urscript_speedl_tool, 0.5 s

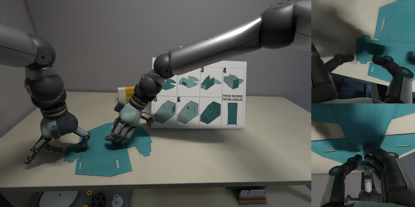R -130 379 383, -53 82 -20, 35 0 -94, 3, tips 0 -11 145, 23 8 145, 0 10 147, -23 10 147. L -264 390 325, 0 100 0, 94 0 34, 36, tips 0 28 129, 23 -102 130, 0 -26 131, -23 -103 129. Base. Camera 409, 3 52 86, 100 -6 0

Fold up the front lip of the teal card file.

speedl(in_tool([0.000, 0.000, 0.000, 0.00, 0.00, 0.00]), a=5) # right
rq_move(249) # right
set_thumb([0.000, 0.000, 0.000]) # right
set_index([0.000, 0.002, 0.002]) # right
set_middle([0.000, 0.000, 0.000]) # right
set_ring([0.000, 0.000, 0.000]) # right
speedl(in_tool([0.003, -0.002, 0.010, -0.02, -0.01, 0.00]), a=5) # left
rq_move(182) # left
set_thumb([0.000, 0.000, 0.000]) # left
set_index([0.000, 0.000, 0.000]) # left
set_middle([0.000, 0.000, 0.000]) # left
set_ring([0.000, 0.000, 0.000]) # left
set_base([0.000, 0.000, 0.000])
